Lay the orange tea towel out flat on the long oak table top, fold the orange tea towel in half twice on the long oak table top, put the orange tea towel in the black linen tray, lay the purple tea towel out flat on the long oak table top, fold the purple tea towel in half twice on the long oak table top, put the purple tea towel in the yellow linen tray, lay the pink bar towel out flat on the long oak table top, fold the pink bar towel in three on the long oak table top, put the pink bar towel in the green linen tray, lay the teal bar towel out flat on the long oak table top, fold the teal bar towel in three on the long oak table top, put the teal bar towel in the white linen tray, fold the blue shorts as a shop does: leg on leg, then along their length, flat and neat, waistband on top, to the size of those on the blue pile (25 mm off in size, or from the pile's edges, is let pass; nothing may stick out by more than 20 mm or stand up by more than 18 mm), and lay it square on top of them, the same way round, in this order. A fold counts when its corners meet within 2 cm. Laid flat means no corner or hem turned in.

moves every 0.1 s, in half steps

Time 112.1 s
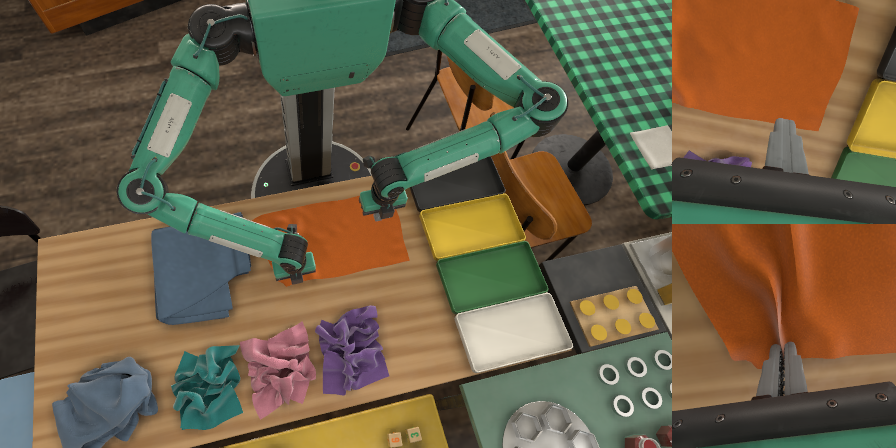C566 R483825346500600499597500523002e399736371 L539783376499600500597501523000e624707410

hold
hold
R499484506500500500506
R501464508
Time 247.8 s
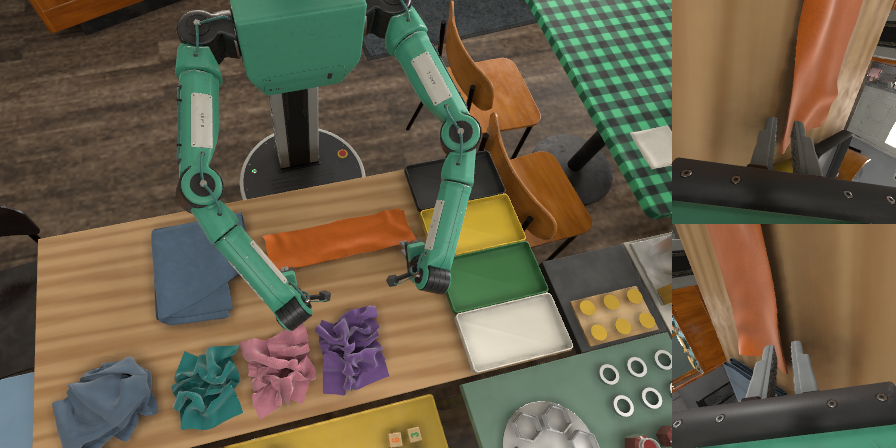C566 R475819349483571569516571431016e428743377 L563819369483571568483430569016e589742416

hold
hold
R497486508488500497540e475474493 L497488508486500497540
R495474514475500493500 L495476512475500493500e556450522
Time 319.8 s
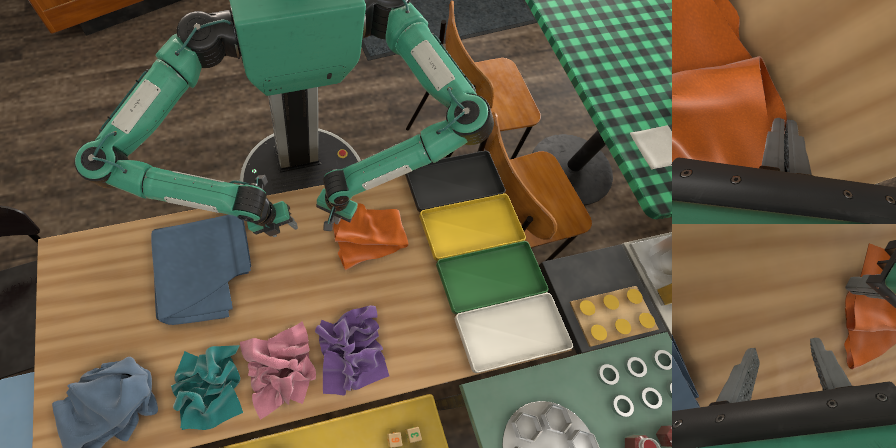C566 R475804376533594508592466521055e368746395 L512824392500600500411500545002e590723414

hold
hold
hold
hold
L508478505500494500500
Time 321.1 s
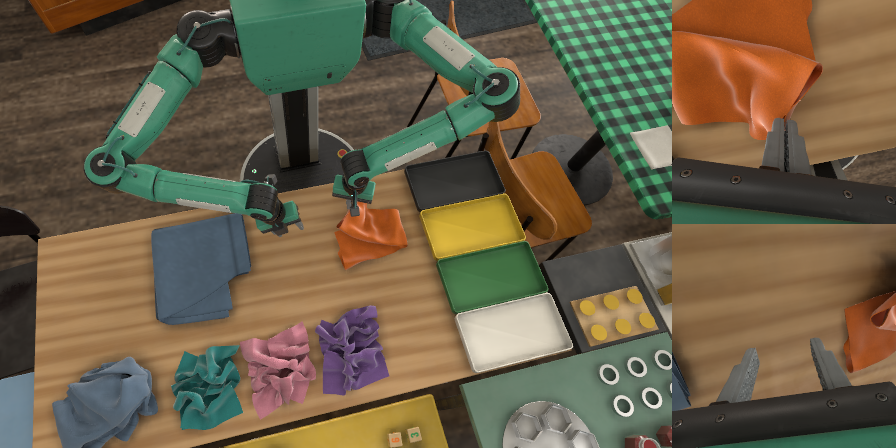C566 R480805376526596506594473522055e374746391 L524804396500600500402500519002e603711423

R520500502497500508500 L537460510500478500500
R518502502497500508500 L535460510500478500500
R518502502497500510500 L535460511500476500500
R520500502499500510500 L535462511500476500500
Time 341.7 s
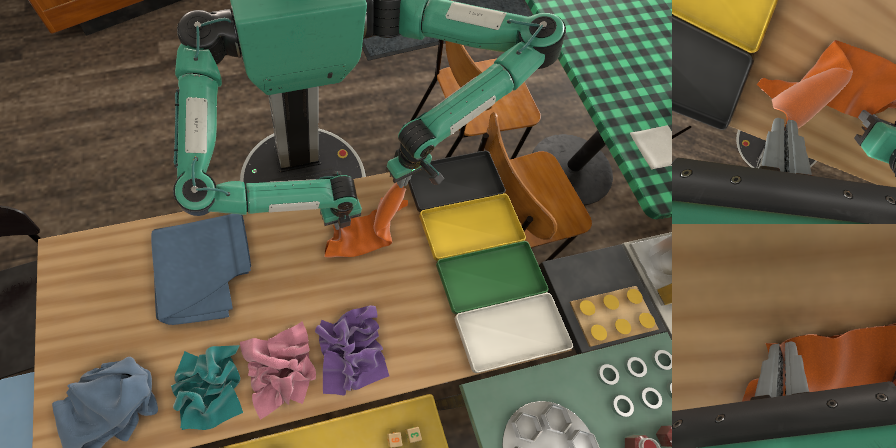C566 R515824388500600500595500530005e423754380 L558785403500600500412499453002e630701455

hold
hold
hold
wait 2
R498492500
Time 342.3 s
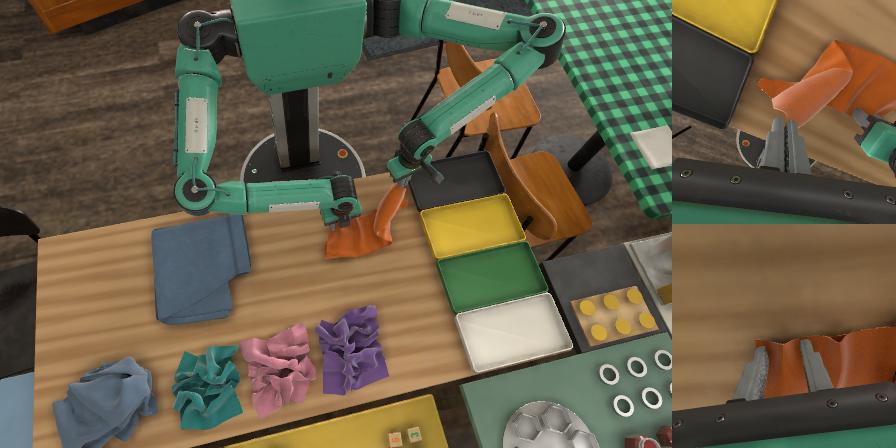C566 R515824388500600500595500530034e423754380 L558785403500600500412499453002e630701455

R498488502
R495490508
R494494516
R492496517
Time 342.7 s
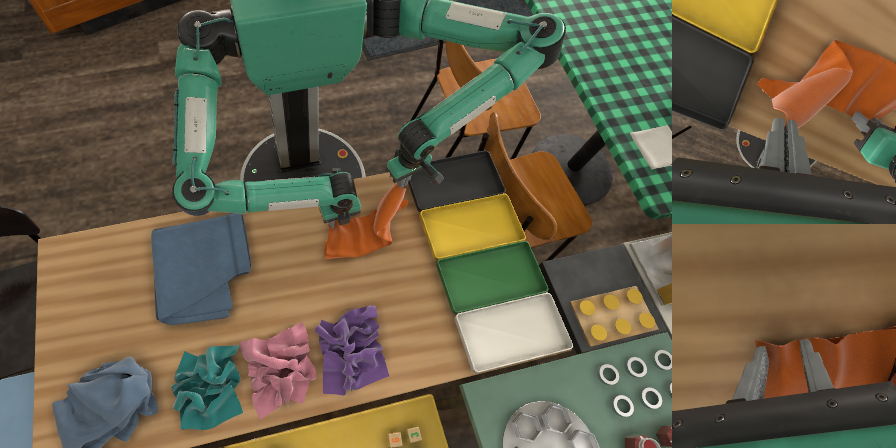C566 R514822389500600500595500530034e423753379 L558785403500600500412499453002e630701455

R492496515
R495496510
R497498506
hold
hold
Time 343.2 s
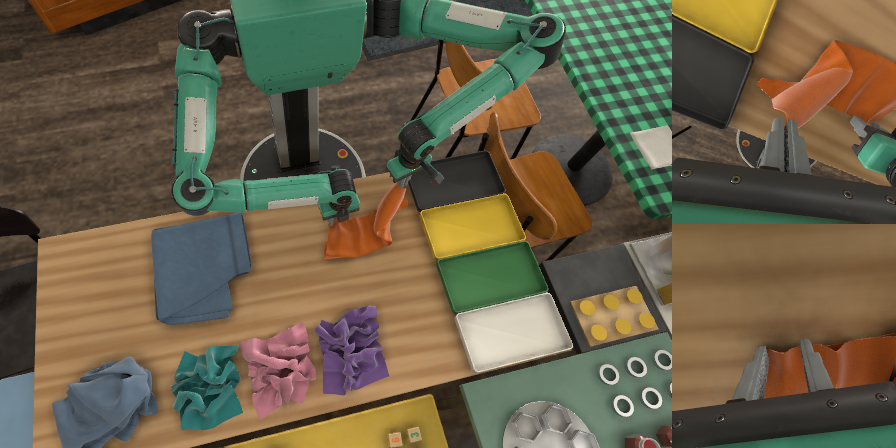C566 R514822391500600500595501530034e423753379 L558785403500600500412499453002e630701455

R496502504500508498508
R495506508500516498500
hold
R498500504500504500500
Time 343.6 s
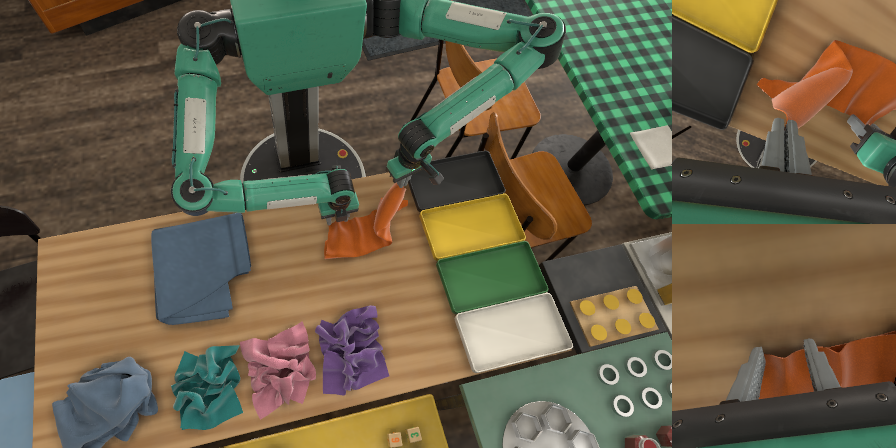C566 R513823392500600500597500523042e422754380 L558785403500600500412499453002e630701455

hold
hold
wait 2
R498506500
R498512502
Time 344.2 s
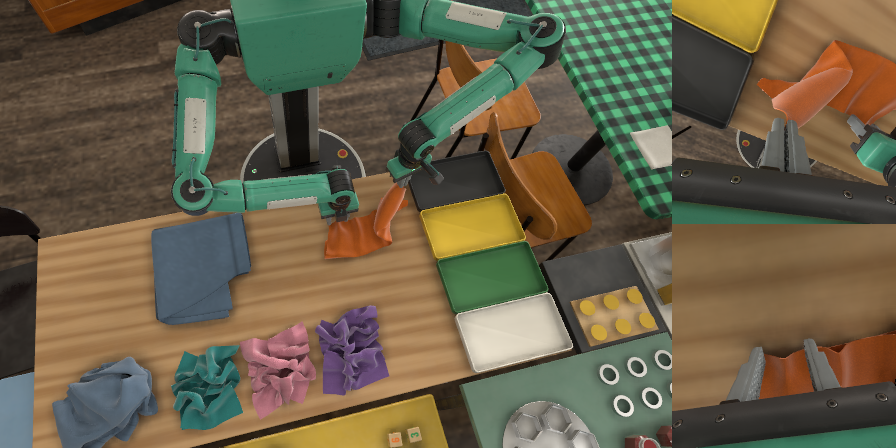C566 R513823392500600500597500523042e422755380 L558785403500600500412499453002e630701455

R498510502
hold
hold
R498502502500500500497
hold
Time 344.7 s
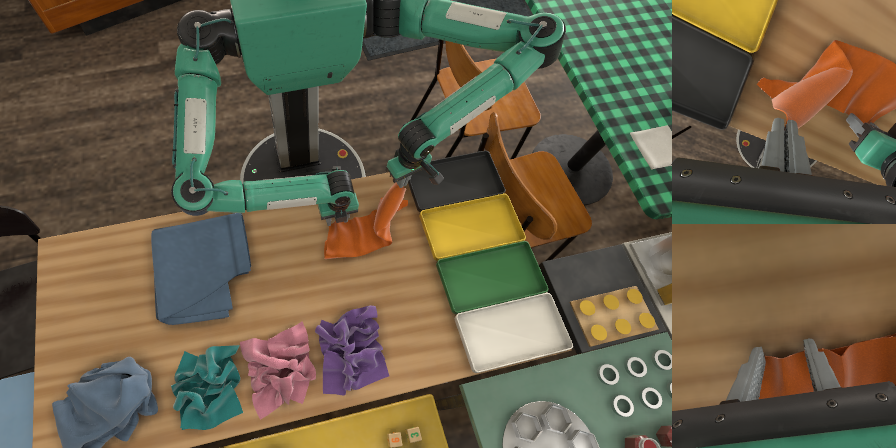C566 R513824392501600500597499523041e422755380 L558785403500600500412499453002e630701455

hold
R498502502500500500497
hold
R498502500500500502497
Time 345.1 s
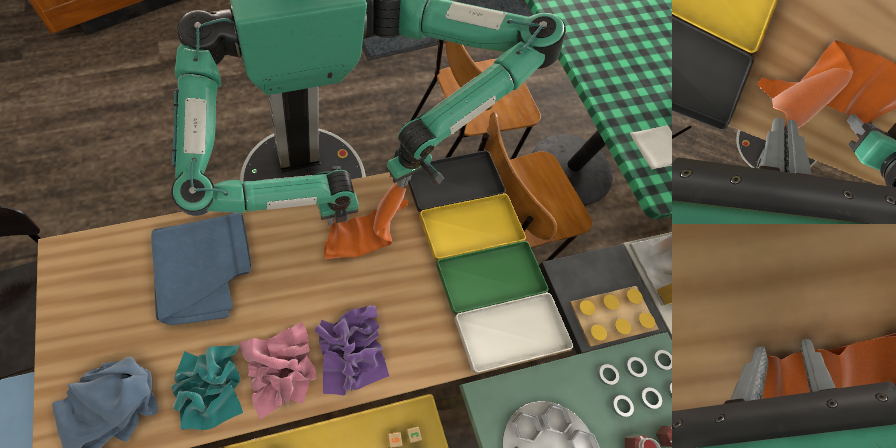C566 R513824392501600500597499523036e422755380 L558785403500600500412499453002e630701455

hold
R496502502500500500497
hold
R496502500500500500497
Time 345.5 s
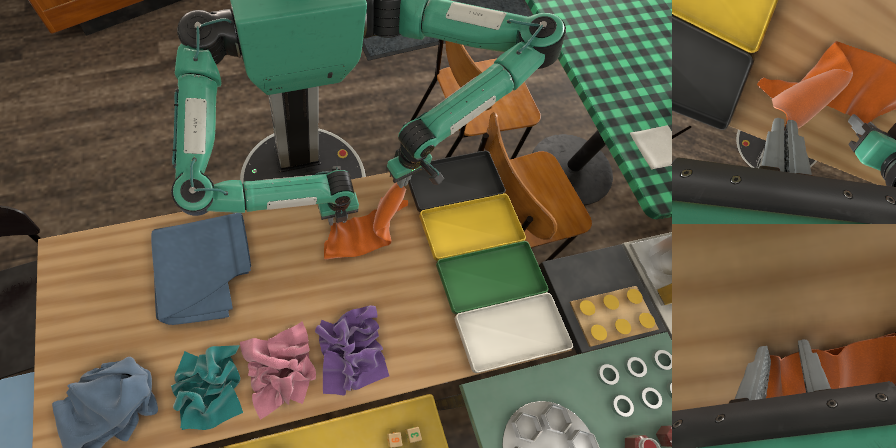C566 R513824392501600500597499523030e422755380 L558785403500600500412499453002e630701455

hold
R498502502500500502497
hold
R498502500500500500497
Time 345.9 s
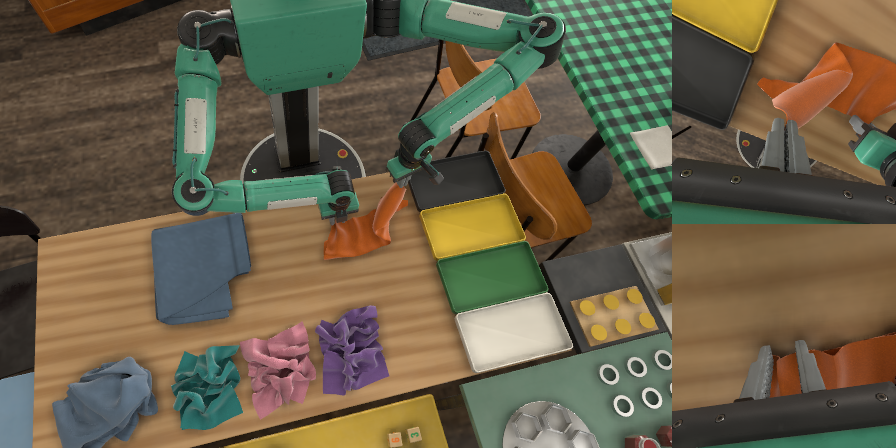C566 R514824392500600500597500523025e422755380 L558785403500600500412499453002e630701455

hold
R496502502500502500497
hold
R496502500500500502497
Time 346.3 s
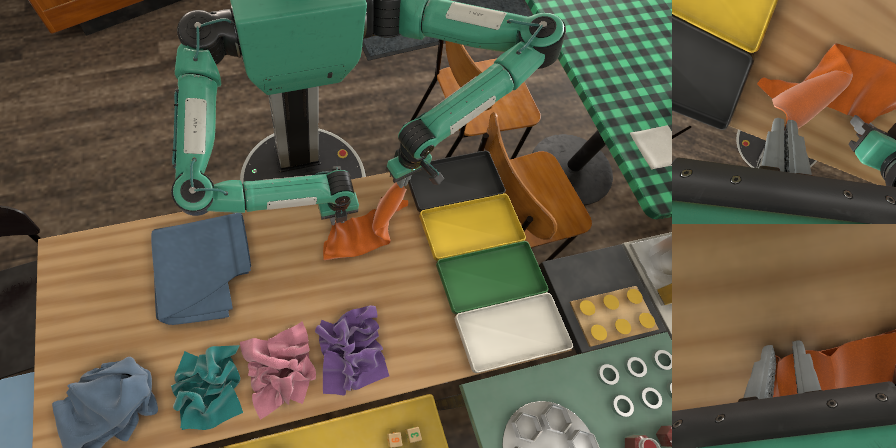C566 R514824392501600500597499523019e422755380 L558785403500600500412499453002e630701455

hold
R496502502500500500497
hold
R498502502500500500497
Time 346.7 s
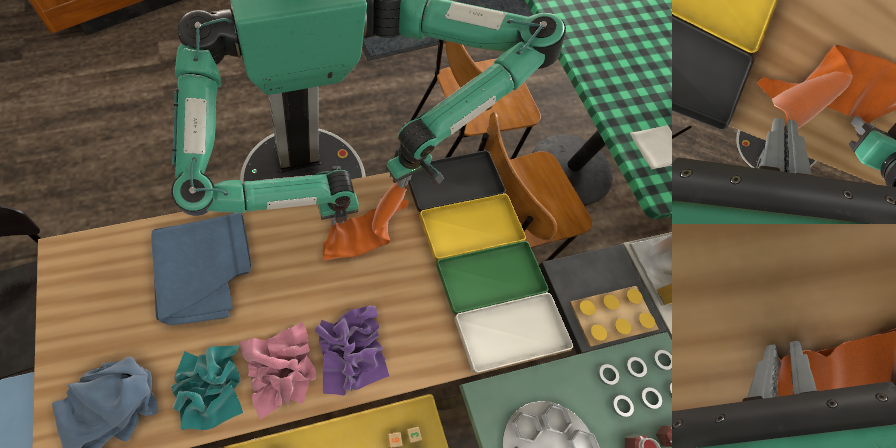C566 R513824392501600500597499523014e422755380 L558785403500600500412499453002e630701455

hold
R498502500500500502497
hold
R498502502500500500497
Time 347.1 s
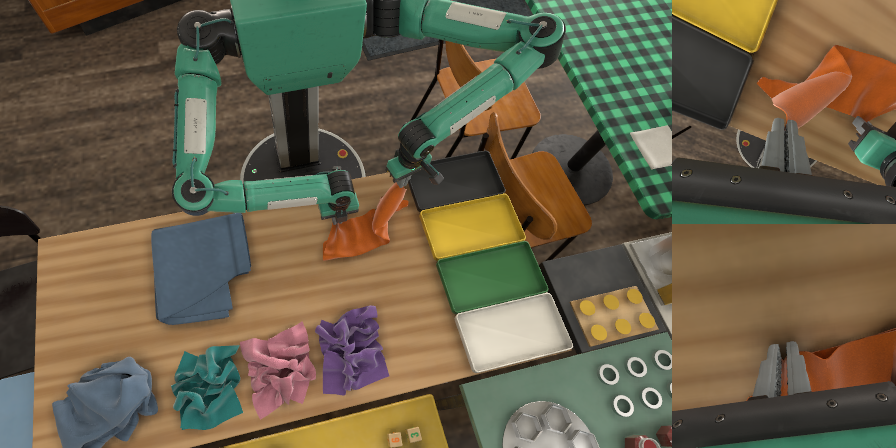C566 R513824392500600500597500523007e422755380 L558785403500600500412499453002e630701455

hold
hold
hold
hold
R498502502500500500497
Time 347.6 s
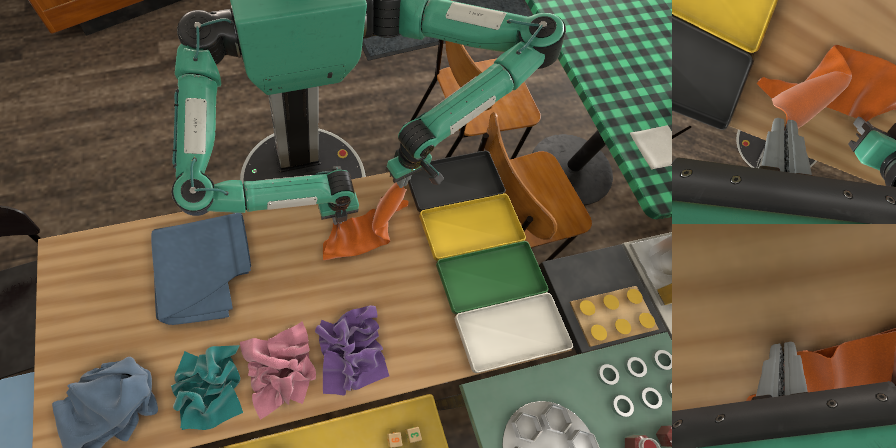C566 R513824392501600500597500523002e422755380 L558785403500600500412499453002e630701455

hold
hold
R486478499 L498496502500496500500
R474456495 L500496502500492500500
R471442493 L500494500500492500500
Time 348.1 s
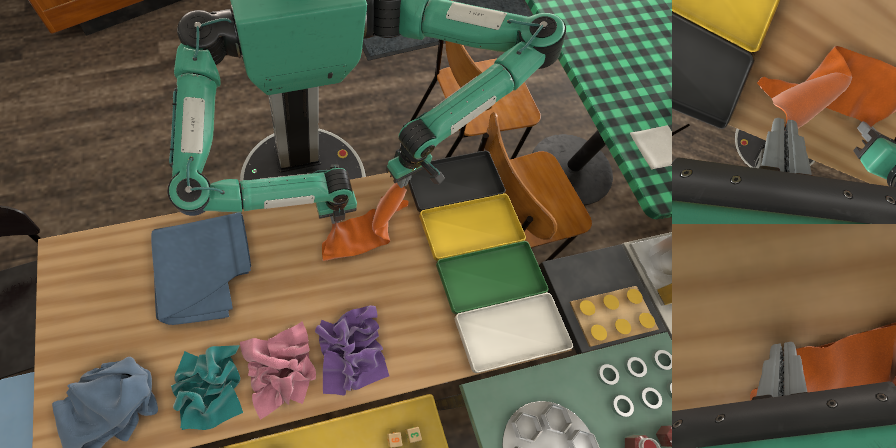C566 R511820391501600499597500523002e419753379 L558785403499600500413499450002e630701455

R472442495 L500494500500492500500
R473442493 L500494500500492500500
R472444495 L500492500500492498500
R467444491 L502486498500488498500
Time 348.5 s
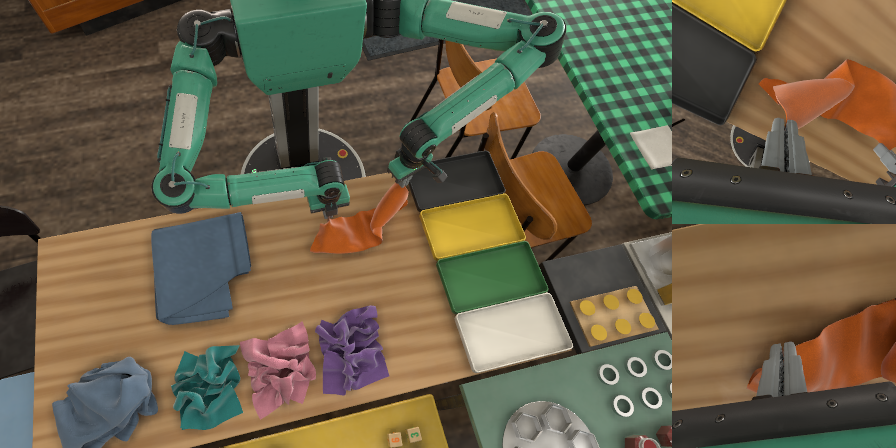C566 R505808390501600500597499523002e413746378 L559783403500600500416500445002e630700456

R461446486 L502482496500484500500e496488502
R459448484 L503478494500482500500
R460450482 L503476494500480500500
R460448482 L503476494500480500500
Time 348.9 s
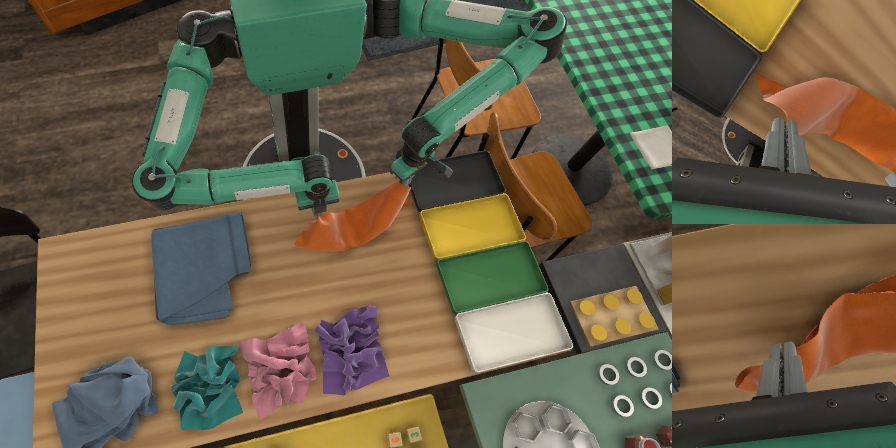C566 R497797386501600500597499523002e404740378 L560779402500600500424500435002e630698457

R459448486 L503478492500482500500
R459448488 L503478492500482500500
R457450486 L503478494500482500500
R457450484 L505478494500482500500
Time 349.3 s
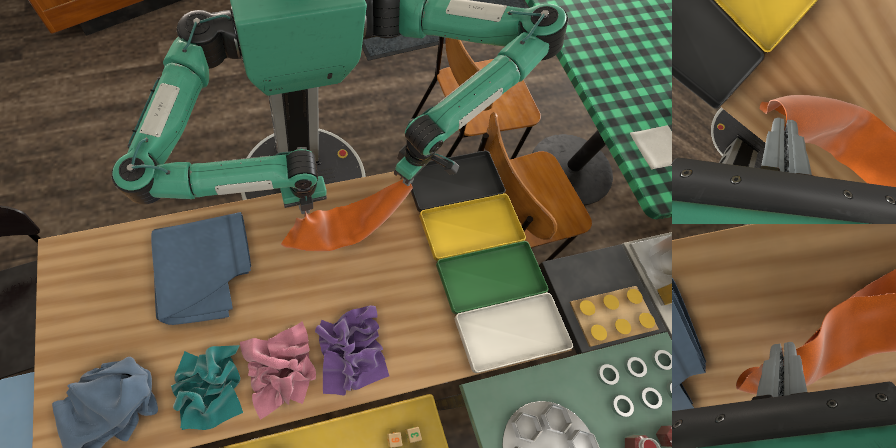C566 R489786383501600500597499523002e395734380 L561775400499600500434500425002e630696458

R462452482 L505478490500480500500
R472452475 L508474485500478500500
R479452468 L510470477500478498500
R485454464 L509468473500478500500
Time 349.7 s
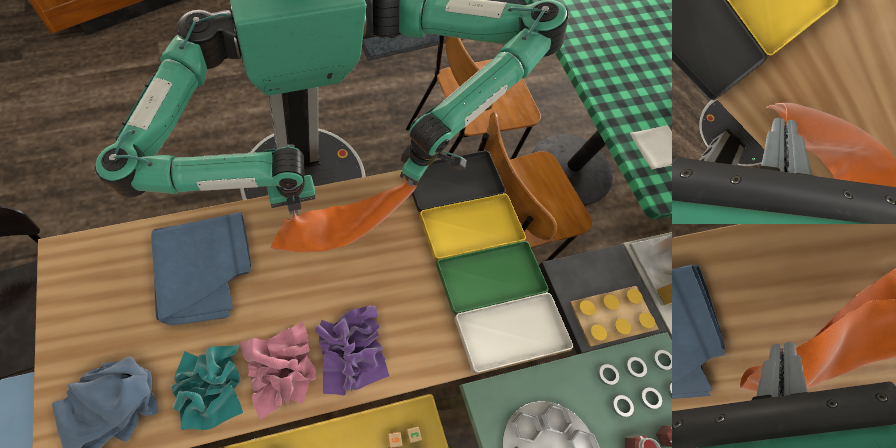C566 R482776377501600500597499523002e389728381 L563770396500600500447500415002e629694458

R485454464 L507466471500478500500
R485454466 L509466471500476500500
R485454466 L509468473498476500500e487480489
R485456468 L511470473498476500500
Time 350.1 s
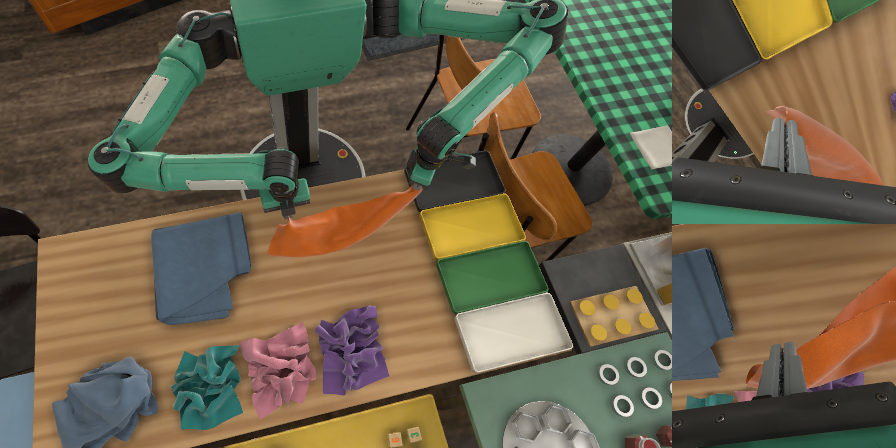C566 R479766370501600500597499523002e387724382 L564763389499600500462500408002e627691456

R485454468 L513468471500478500500
R485456468 L511468469500478500500
R487458471 L509470473500478498500
R492474481 L506482484500486498500
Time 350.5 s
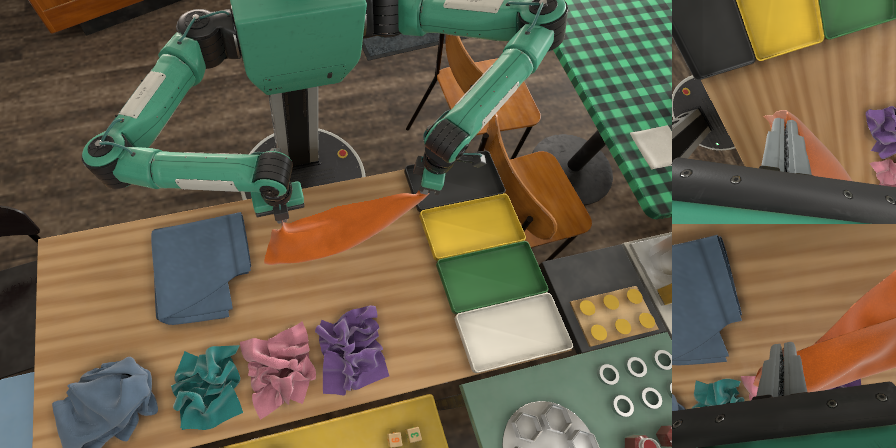C566 R476757362501600500597499523002e387719382 L567757383500600500478500402002e625688455

hold
L500498502
hold
hold
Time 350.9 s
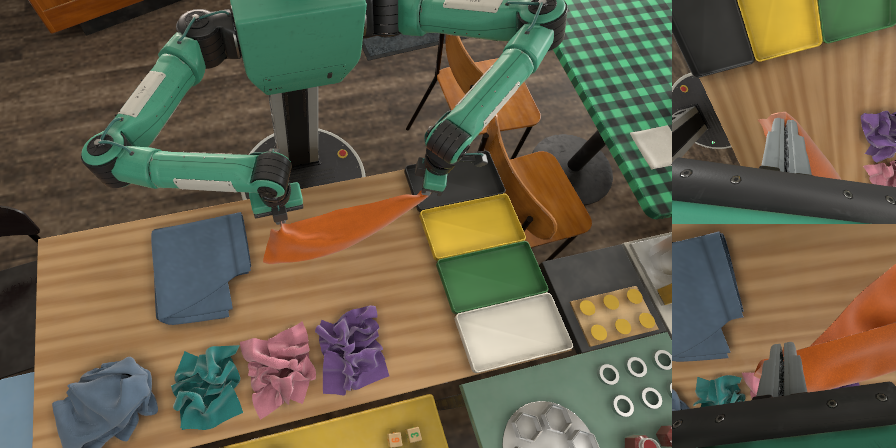C566 R476756361500600500597500523002e387719382 L567756382500600500480500402002e625687454

R498498502
hold
L498498502
hold
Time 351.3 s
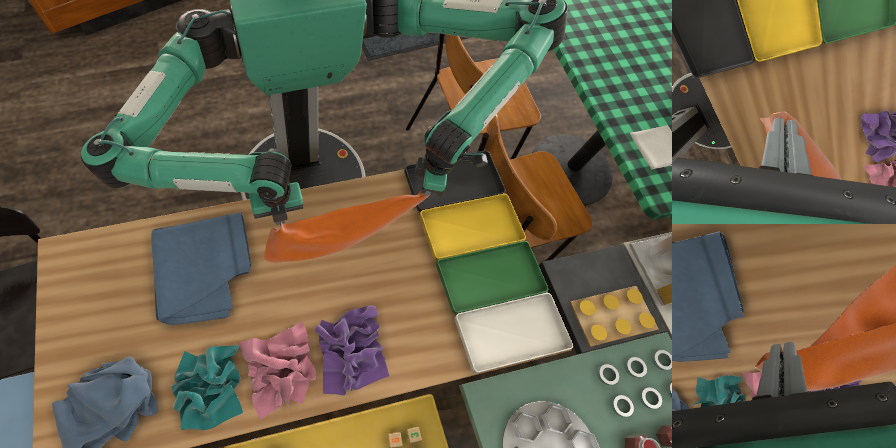C566 R476756361501600500597500523002e387719382 L567756382500600500480500402002e625687454

hold
hold
hold
hold
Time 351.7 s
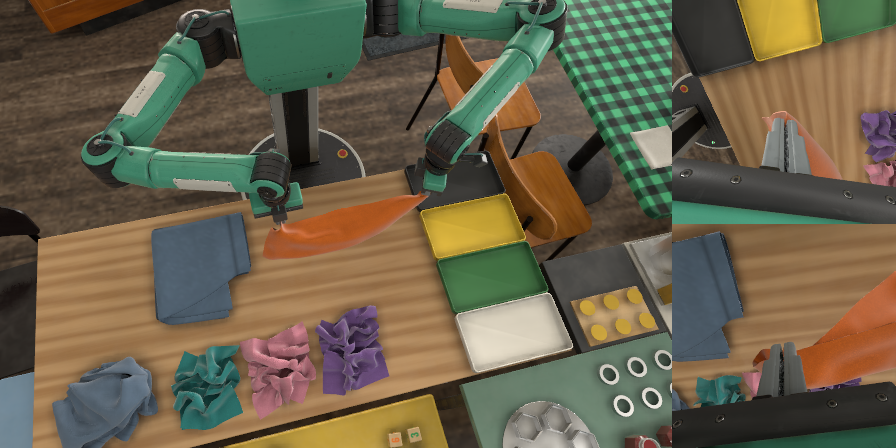C566 R476756361500600500597500523002e387719382 L567756382500600500480500402002e625687454

hold
hold
hold
hold
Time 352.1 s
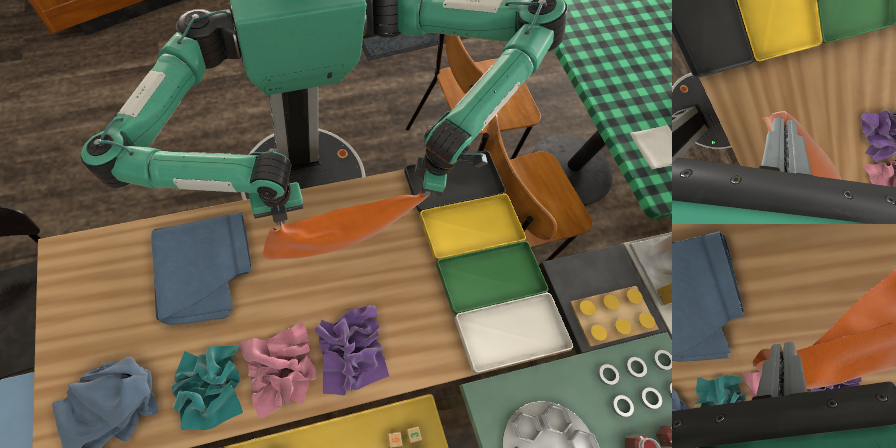C566 R476756361501600500597500523002e387719382 L567756382500600500480500402002e625687454

hold
hold
hold
hold
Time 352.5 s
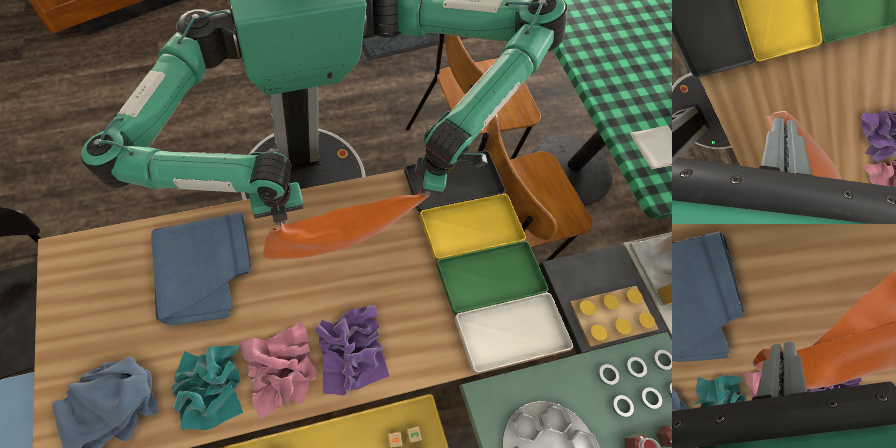C566 R476756361501600500597500523002e387719382 L567756382500600500480500402002e625687454

hold
R500498502514500503500
R498500502525500507500e523492492
R500500502531500507500e529480491
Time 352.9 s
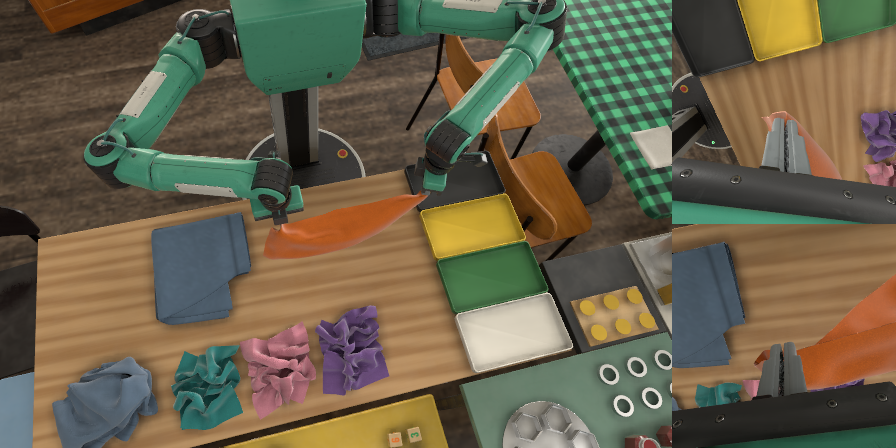C566 R476756361498600509597500523002e389718381 L567756382500600500480500402002e625688454

R500498502531500507500e531474491 L500496502
R498496502531500507500e531474491
R498496502531500509500e533476491 L498496504
R496496502533500509500e537478492
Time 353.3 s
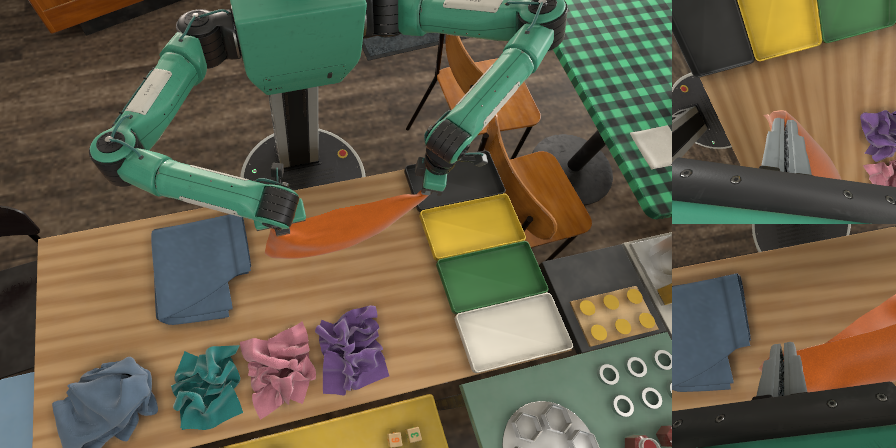C566 R476756361492594533597500523002e394713380 L567755382500600500480500402002e625687454

R498498502531500507500e537482492 L500498502
R498496502531500507500e537486494
R498494502531500507500e541484492
R498496504531500509500e543490492 L500496504
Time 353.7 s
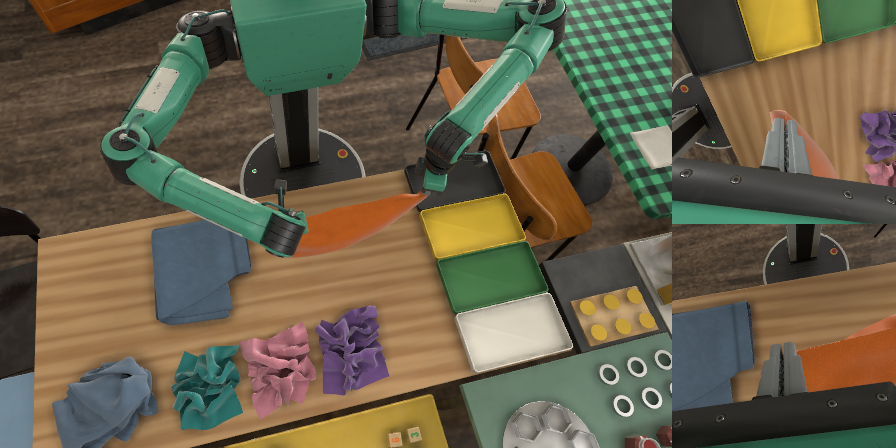C566 R476756361487583554597499523002e402709379 L567755382500600500480500402002e625688454

R498494502531500509500e545488492
R498496502533500509500e553478495
R498494502531500507500e560454500 L498496502
R498496502518500504500e544462502
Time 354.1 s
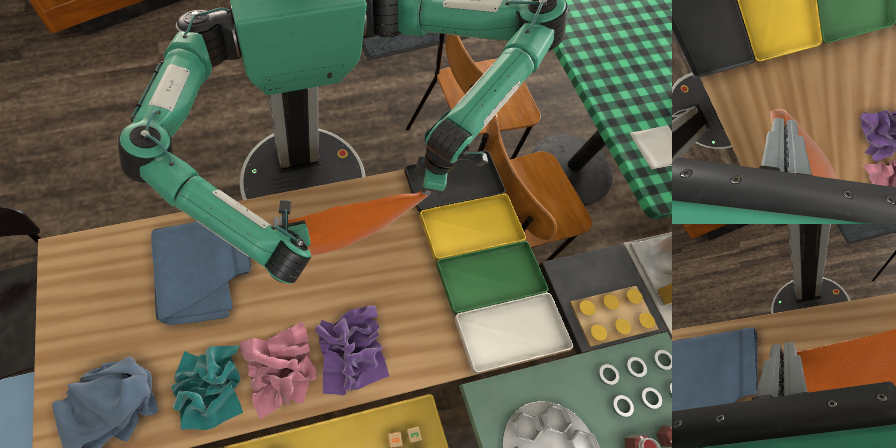C566 R475755361483566573597500523002e412703378 L567755382500600500480500402002e625687454

R498494502e522484502
L498498504
hold
hold
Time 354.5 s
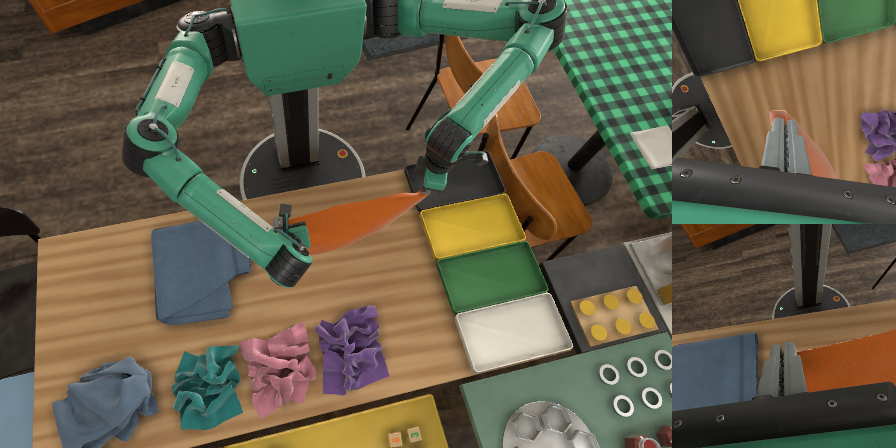C566 R475755361483565574597500523002e413700378 L567755382500600500480500402002e625687455

hold
hold
R500500502
hold
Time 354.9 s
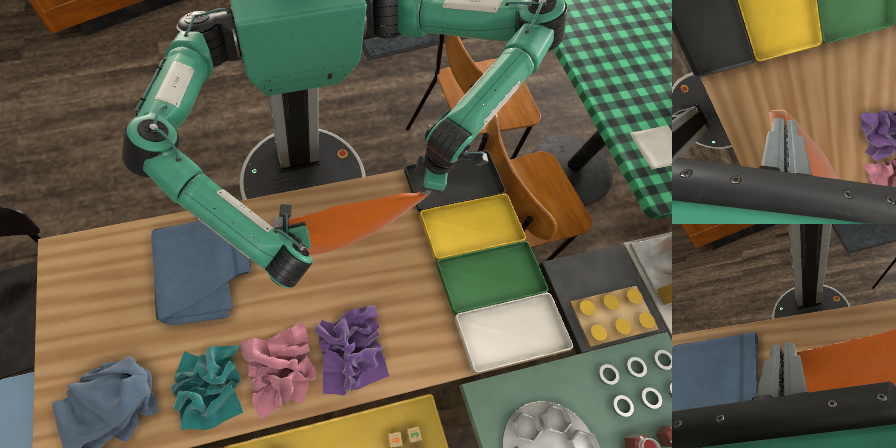C566 R475755361483565574597500523002e413700378 L567755382500600500480500402002e625687455

hold
hold
hold
hold
R498444504e523440514 L498446502
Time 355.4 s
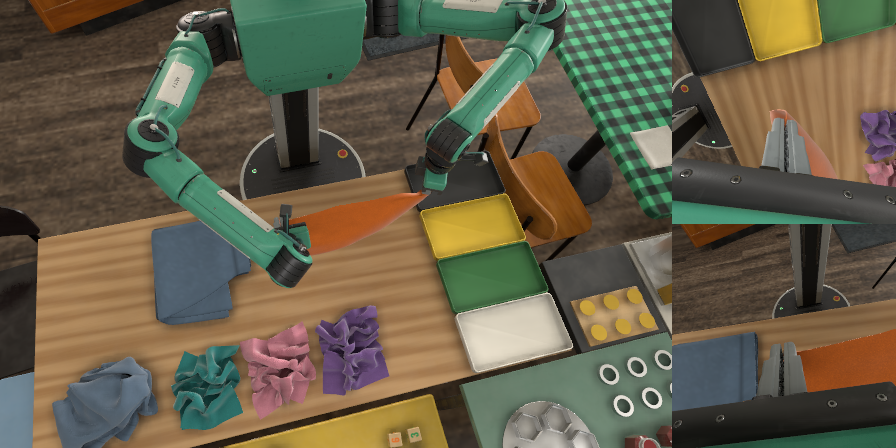C566 R475754361483565574597500523002e414700378 L567754382500600500480500402002e625687455

R498394504e551372537 L498398500
R498406504e551390537 L498412504
R498466504e529464515 L499468506
R500544498e502542482 L500542498
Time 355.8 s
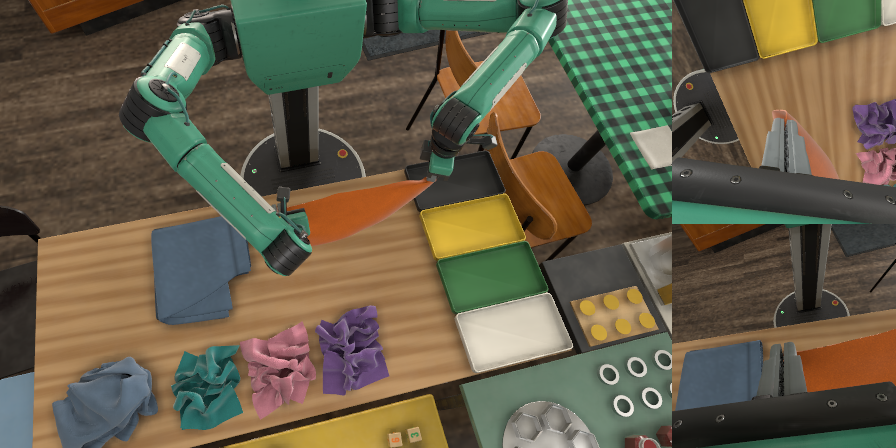C566 R475740362483566573597500523002e420680385 L567741383500600499480499402002e623682457

R501602492e495582465 L503600492
R500590496 L500590496
R500536502 L500536504
R499500508498500500500 L499498510
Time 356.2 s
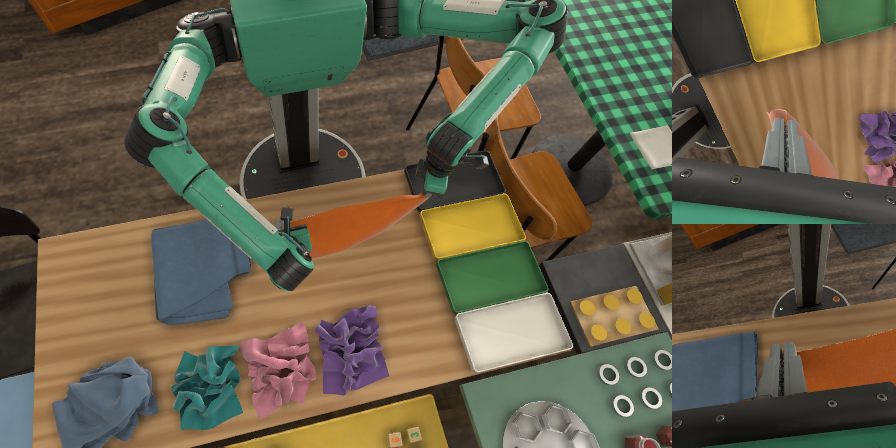C566 R476755360483565574597500523002e419691380 L568755381500600500480500402002e625688454

hold
hold
hold
hold
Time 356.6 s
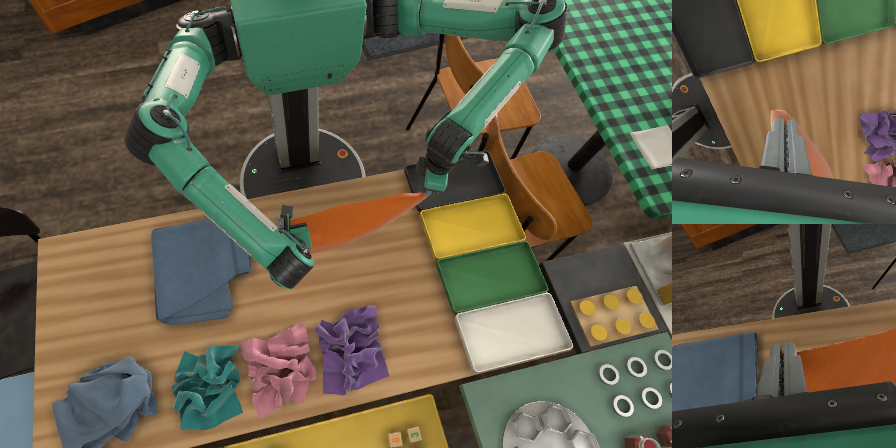C566 R476755360482565574597500523002e419692380 L568755382500600500480500402002e625688455

L498498502
R497496506
R495494506
hold
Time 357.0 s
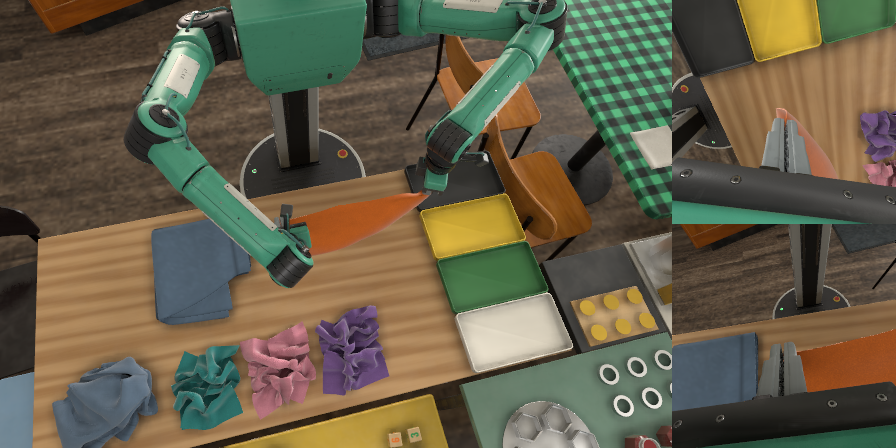C566 R476754361482565574597500523002e419691380 L567755382500600500480500402002e625687454

hold
hold
hold
R500498502
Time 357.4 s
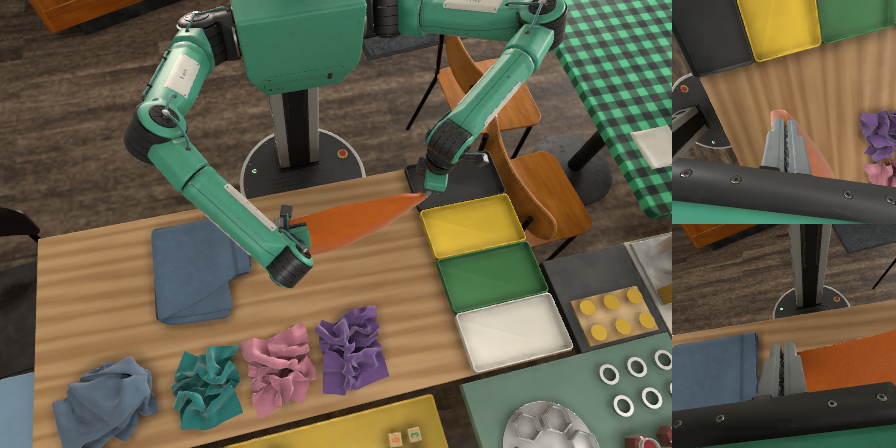C566 R476754361482565574597500523002e419691380 L568755382500600500480500402002e625687454

hold
hold
hold
hold
